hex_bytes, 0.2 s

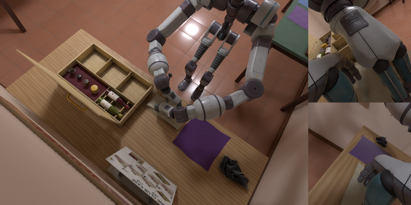R 239 1331 571, 0 100 0, 76 0 -64, 65, tips 21 16 153, 30 101 155, 6 100 155. L 177 1331 502, 0 100 0, 76 0 -65, 65, tips 21 -15 153, 29 -100 154, 5 -101 154. Base. Camera 2197, 7 91 40, 100 -8 0

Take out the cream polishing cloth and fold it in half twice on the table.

7FF7FA8748008008007448008008008008008008008008007FB80086F80080080073D800800800800800800800800800800800800
